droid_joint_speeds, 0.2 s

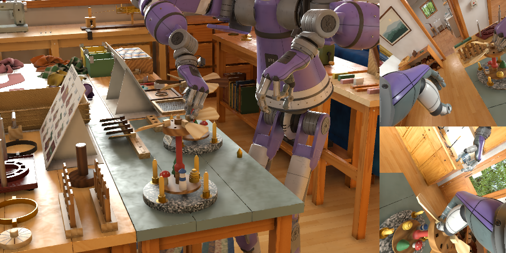R joints 124 26 -121 106 59 -27 21, 508 34 244, 36 -5 -93, 23 97 4, 0, tips 16 36 124, 16 57 126, 7 45 62, -10 43 56. L joints 105 75 -79 103 85 -59 10, 517 324 327, 1 -2 -100, -94 34 -2, 44, tips 15 -17 124, 23 -76 125, 7 -76 125, -10 -40 66. Torso joints 482. Base. Camera 1581 1000 701, -70 -63 -32, -67 75 -2

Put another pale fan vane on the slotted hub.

[0.00, 0.00, 0.00, 0.00, 0.00, 0.00, 0.00, 1.00, 0.000, 0.000, 0.000, 0.000, 0.000, 0.000, 0.000, 0.000, 0.000, 0.000, 0.000, 0.000, 0.00, 0.00, 0.00, 0.00, 0.00, 0.00, 0.00, 0.54, 0.000, 0.000, 0.000, 0.000, 0.000, 0.000, 0.000, 0.000, 0.000, 0.000, 0.000, 0.000, 0.000, 0.000, 0.000, 0.00]
